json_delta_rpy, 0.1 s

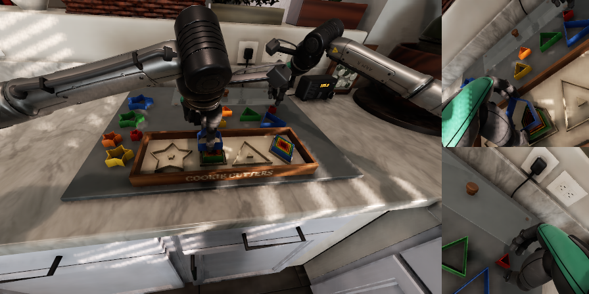R 647 -286 73, 1 0 -100, 99 -11 1, 32, tips 15 24 125, 24 70 126, 6 70 126, -10 41 61, -22 39 55. L 462 -30 78, 0 0 -100, -100 6 0, 56, tips 15 -11 125, 24 -82 126, 6 -81 126, -10 -40 59, -21 -39 54. Base. Head -11 31. Camera 164 10 317, 72 -17 -67, -18 -98 6

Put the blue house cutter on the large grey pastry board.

{"right": {"position": {"x": -13.1, "y": 4.1, "z": 1.0}, "rotation": {"roll": 0.0, "pitch": -0.4, "yaw": -3.4}, "grip": 0.60, "thumb": {"thumb_x": -0.1, "thumb_y": -2.0, "thumb_z": 0.0}, "index": {"index_x": -0.1, "index_y": 2.5, "index_z": 0.0}, "middle": {"middle_x": -0.5, "middle_y": 2.9, "middle_z": 0.0}}, "left": {"position": {"x": 14.9, "y": 9.7, "z": 1.2}, "grip": 0.42}}
